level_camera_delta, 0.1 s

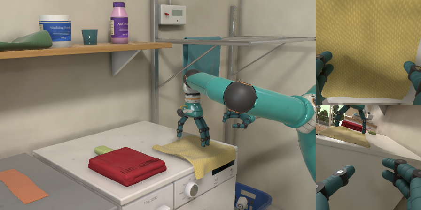R 338 436 1513, -83 10 -55, -55 -33 77, 45, tips 0 -32 145, 12 30 146, -12 30 146. L 131 423 1245, 0 100 1, -67 0 75, 120, tips 0 69 145, 12 -68 147, -12 -68 147. Camera 1317, 0 23 97, 100 0 0

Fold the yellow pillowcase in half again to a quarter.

R500500500500500500501t500500500i500500500m500500500 L500509500500500500501t500500500i500500500m500499500
